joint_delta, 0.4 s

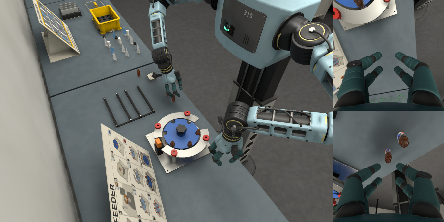R joints 51 63 -94 120 -106 61 12, 266 -175 925, -24 24 -94, -71 -70 0, 32, tips 18 -24 131, 19 24 131, -19 24 131, -19 -24 131. L joints 65 77 -86 128 72 -77 35, 352 280 1031, 0 0 -100, -95 31 0, 28, tips 19 22 131, 19 -22 132, -19 -22 131, -19 22 131. Torso joints 876. Base. Camera 718 538 1753, -31 -57 -76, -87 50 -2

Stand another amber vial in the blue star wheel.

R493492494490489490502501t500500500i500500500m500500500r500500500 L500500500500500500500501t500500500i500499500m500500500r500499500 B500500500
